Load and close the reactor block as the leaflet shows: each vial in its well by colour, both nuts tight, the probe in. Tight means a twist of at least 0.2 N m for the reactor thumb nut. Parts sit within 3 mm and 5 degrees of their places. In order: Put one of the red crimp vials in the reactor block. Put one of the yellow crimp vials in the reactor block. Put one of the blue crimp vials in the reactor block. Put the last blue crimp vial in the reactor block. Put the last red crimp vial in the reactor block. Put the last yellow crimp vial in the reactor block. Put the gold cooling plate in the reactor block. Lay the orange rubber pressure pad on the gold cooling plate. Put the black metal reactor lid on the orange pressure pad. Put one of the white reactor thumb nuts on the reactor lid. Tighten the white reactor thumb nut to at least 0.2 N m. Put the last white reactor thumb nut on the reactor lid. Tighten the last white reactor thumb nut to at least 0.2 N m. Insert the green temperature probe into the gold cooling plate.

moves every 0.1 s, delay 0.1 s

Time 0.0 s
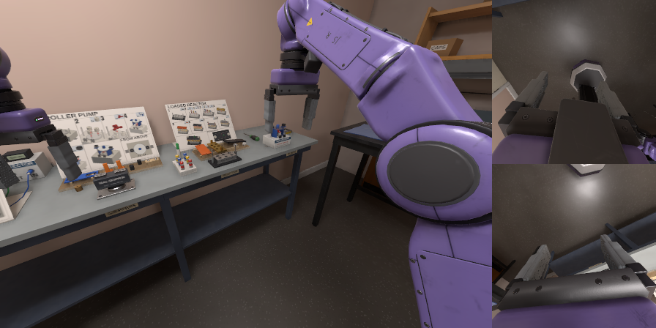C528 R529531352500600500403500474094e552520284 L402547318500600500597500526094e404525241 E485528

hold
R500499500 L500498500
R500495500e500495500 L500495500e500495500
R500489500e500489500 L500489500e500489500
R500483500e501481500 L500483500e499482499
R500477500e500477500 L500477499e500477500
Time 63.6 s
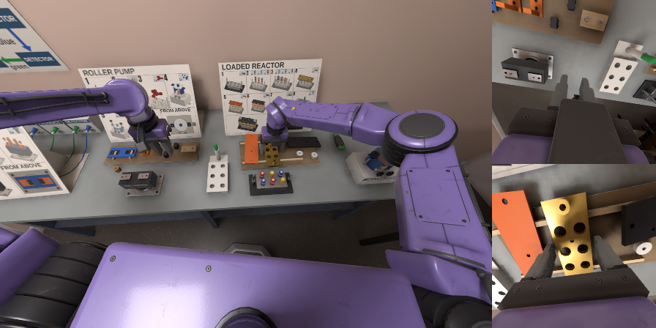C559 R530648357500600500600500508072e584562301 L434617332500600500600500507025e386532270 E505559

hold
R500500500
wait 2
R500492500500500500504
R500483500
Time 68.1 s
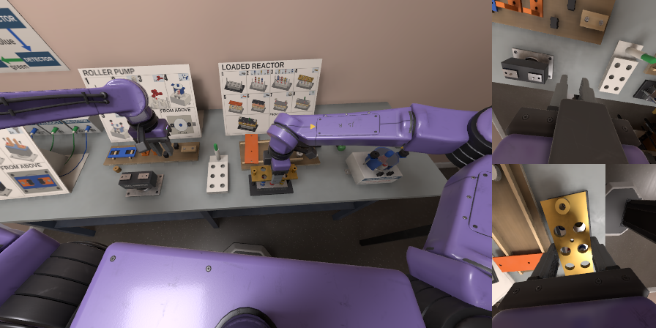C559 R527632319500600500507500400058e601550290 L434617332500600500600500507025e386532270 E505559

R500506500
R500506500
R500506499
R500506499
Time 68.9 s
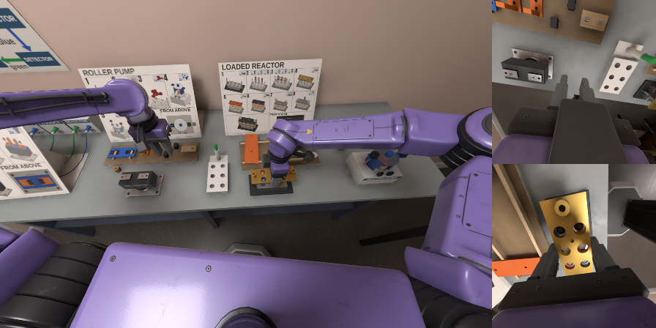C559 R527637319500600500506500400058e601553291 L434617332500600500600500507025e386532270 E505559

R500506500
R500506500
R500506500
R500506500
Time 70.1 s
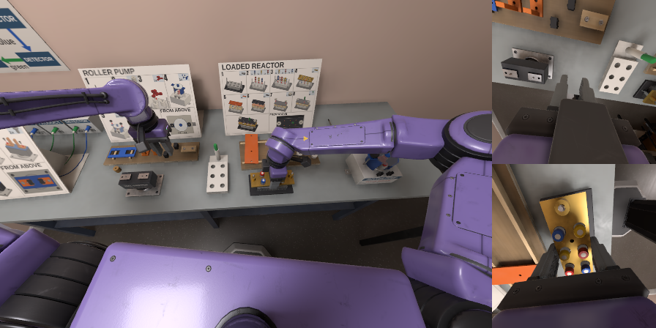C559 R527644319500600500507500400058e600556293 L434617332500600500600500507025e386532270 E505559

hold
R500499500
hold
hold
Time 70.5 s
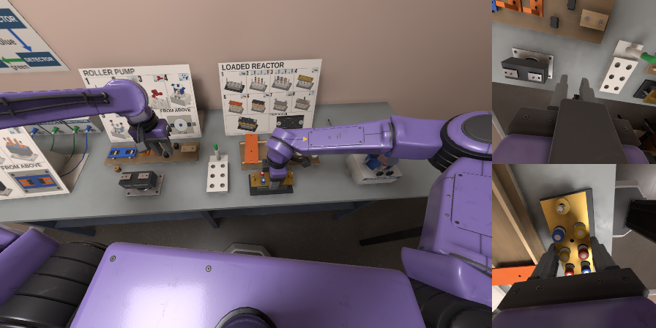C559 R527644320500600500507500400058e600556293 L434617332500600500600500507025e386532270 E505559

hold
hold
hold
R500500500500500500510
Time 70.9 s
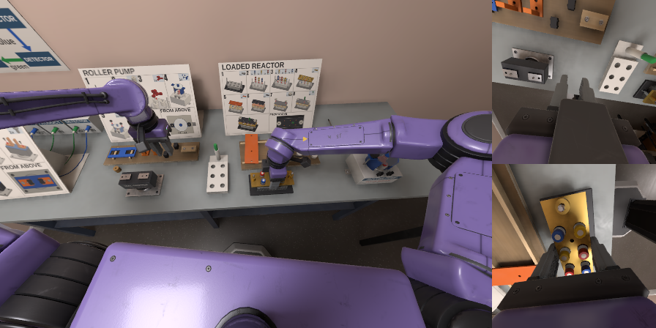C559 R527644320500600500507500400058e600556293 L434617332500600500600500507025e386532270 E505559

hold
hold
hold
R500498499
R500491499
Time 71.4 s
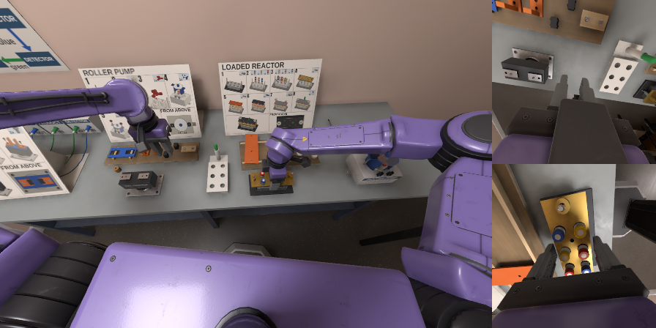C559 R527644319500600500507500400068e600556293 L434617332500600500600500507025e386532270 E505559

R500481500
R500466500
R500458501500499500500
R498459504500496500500
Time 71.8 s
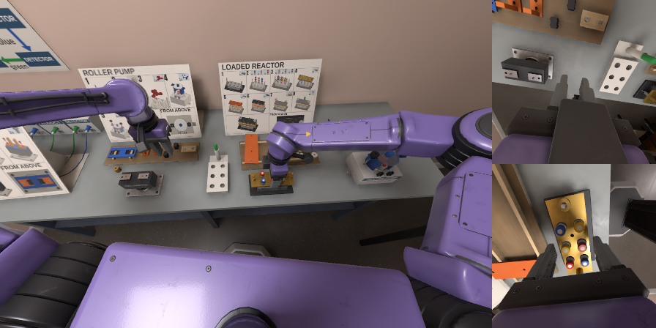C559 R527634319500600500507500400068e601551291 L434617332500600500600500507025e386532270 E505559

R496470510500489500504
R490484521500478500500
R486494530500468500500
R482499538500460500500
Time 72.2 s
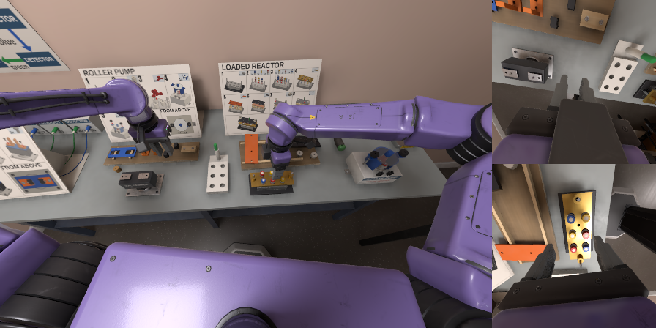C558 R525626324500600500523500403072e600548291 L434617332500600500600500507025e386532270 E505559

R481500541500456500500
R480500542501454500500
R480500543501454500500
R480500543501454500500
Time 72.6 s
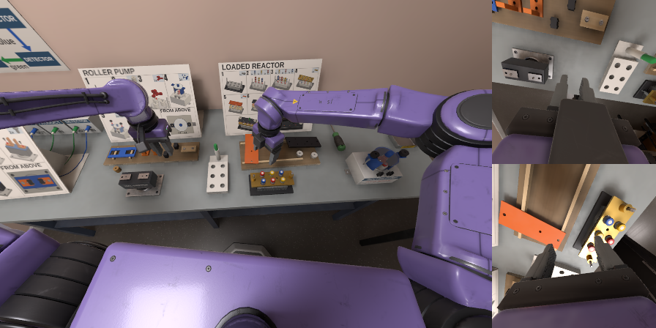C559 R519626338500600499568500427072e590549296 L434617332500600500600500507025e386532270 E505559

R481501543501454500500
R481503542501455500500
R483507538501459501500
R486518530501468501500
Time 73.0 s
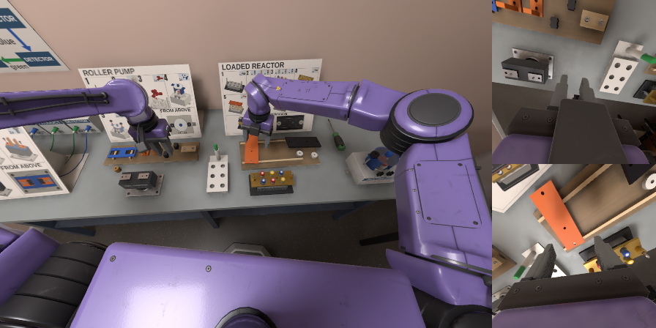C559 R511627354500600500598500479072e574553301 L434617332500600500600500507025e386532270 E505559

R491526520501478500500
R496527511501489500500
R499520505501495500500
R500511501
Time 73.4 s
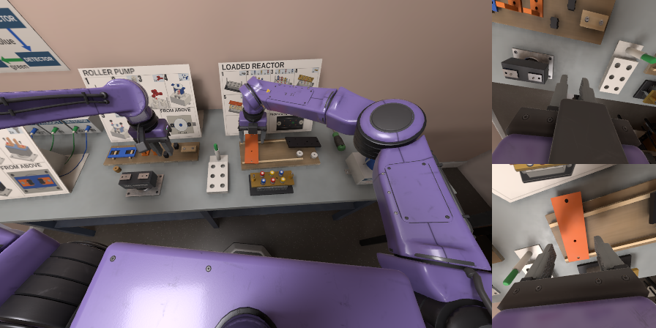C559 R509635359500600500600500498072e568559303 L434617332500600500600500507025e386532270 E505559

hold
R500501500
hold
hold
R500506500
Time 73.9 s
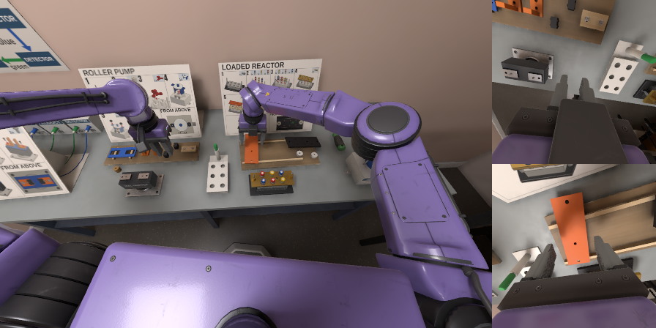C559 R509636359500600500600500499072e568560303 L434617332500600500600500507025e386532270 E505559

R501512501
R501521501
R501526501
R500525500
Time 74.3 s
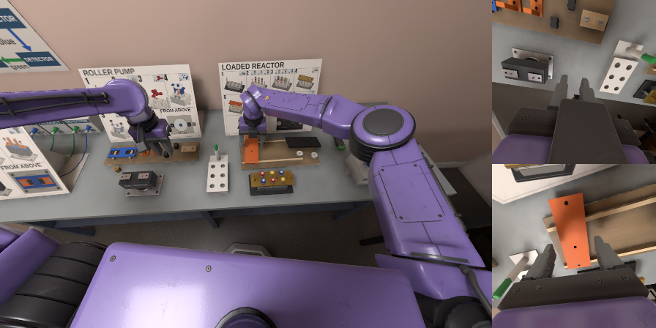C559 R509642360500600500600500499072e567563304 L434617332500600500600500507025e386532270 E505559

R500521500
R500514500
R500511500
hold
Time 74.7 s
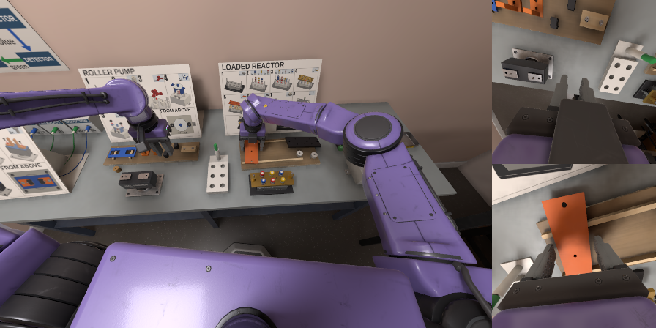C559 R509648360500600500600500499072e566567304 L434617332500600500600500507025e386532270 E505559

hold
hold
R500500500500500500479
hold
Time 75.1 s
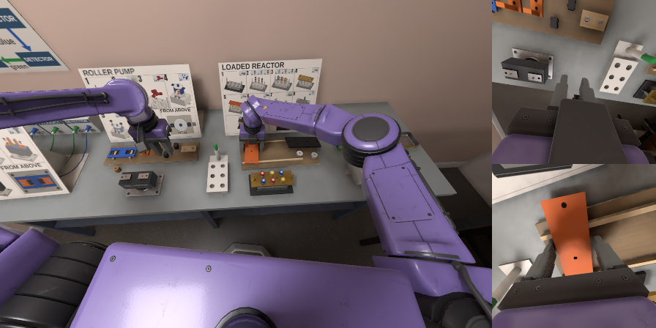C559 R509649360500600500600500499057e566567304 L434617332500600500600500507025e386532270 E505559

hold
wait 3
R500492500
R500481500
R500463500
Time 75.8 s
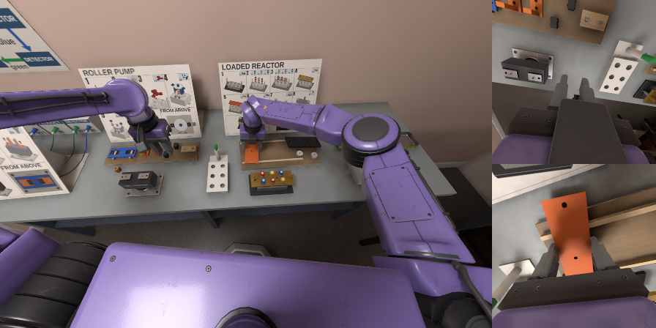C559 R509648360500600500600500499057e566566304 L434617332500600500600500507025e386532270 E505559

R501450498500497500500
R504448494500488500500
R509457488500478500500
R513474483499466500500
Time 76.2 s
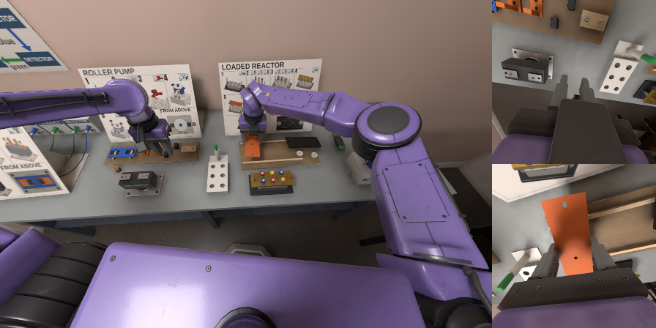C559 R510634359500600501600500503057e569558303 L434617332500600500600500507025e386532270 E505559

R516488479499458500500
R518497477499453499500
R518500477500452500500
R518500477500452500500
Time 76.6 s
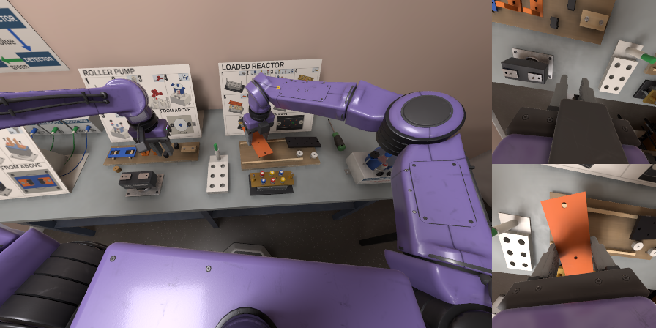C559 R515628352500600501585500553057e579551300 L434617332500600500600500507025e386532270 E505559

R517500477500452500500
R517500476499452499500
R517500477499453499500
R516500479499456499500
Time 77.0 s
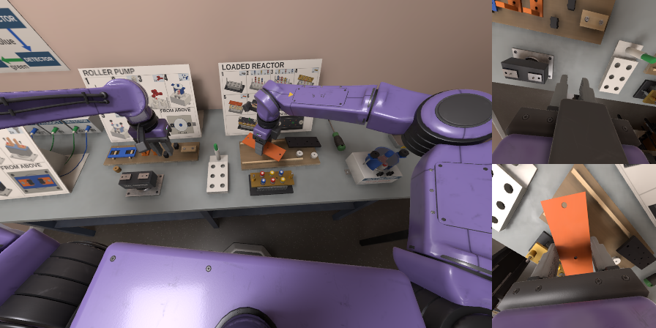C559 R521628344500600501542499591057e588549297 L434617332500600500600500507025e386532270 E505559

R514500481499461500500
R511500486500471500500
R507500490500481500500
R504500495500490500500
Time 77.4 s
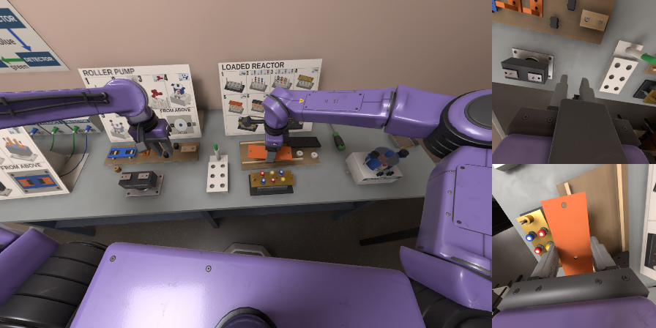C559 R525628338500600500502500600057e592548294 L434617332500600500600500507025e386532270 E505559

hold
hold
hold
R500499494
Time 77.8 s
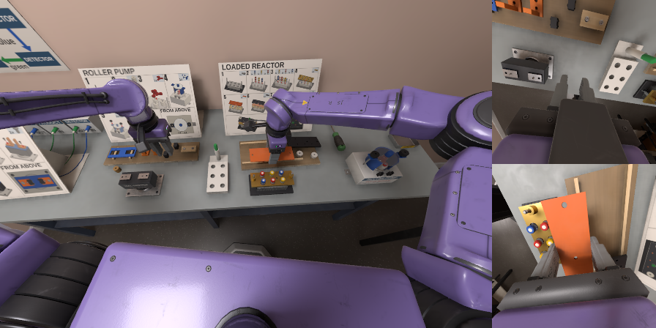C559 R526628337500600500493500600057e594547293 L434617332500600500600500507025e386532270 E505559

R501500485
R502500471
R503500461
R503503459
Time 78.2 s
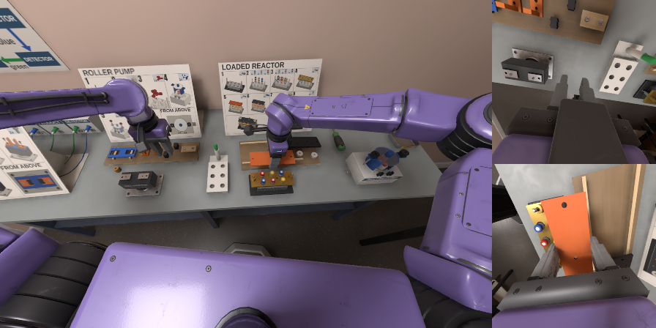C559 R527628329500600501494499600057e597546291 L434617332500600500600500507025e386532270 E505559

R503507465499500500500
R502511478
R501512489
R500509496
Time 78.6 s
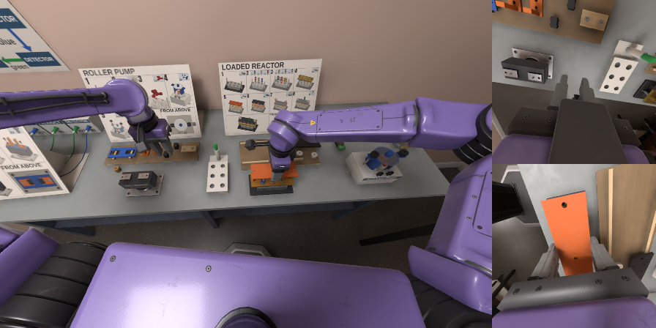C558 R527631320500600500493500600057e600546290 L434617332500600500600500507025e386532270 E505559

hold
hold
hold
R500500500
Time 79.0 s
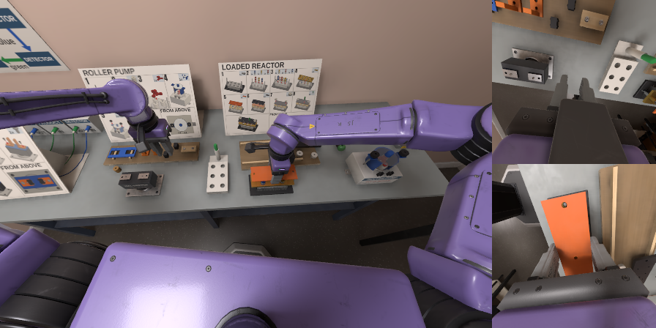C558 R527632319500600500494500600057e600547290 L434617332500600500600500507025e386532270 E505559

R500501500
R500503500
R500505500
R500506500
R500506500
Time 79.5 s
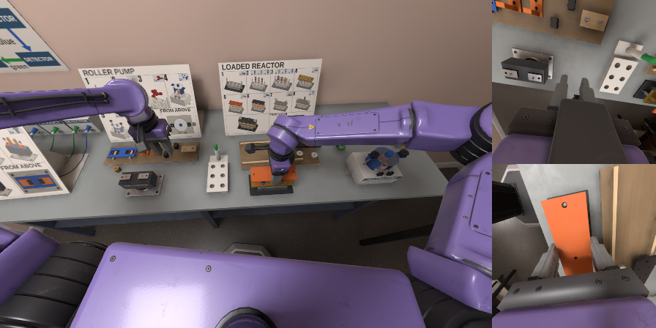C559 R527633319500600500494500600057e600548290 L434617332500600500600500507025e386532270 E505559

R500506500
R500506500
R500507500
R500507500
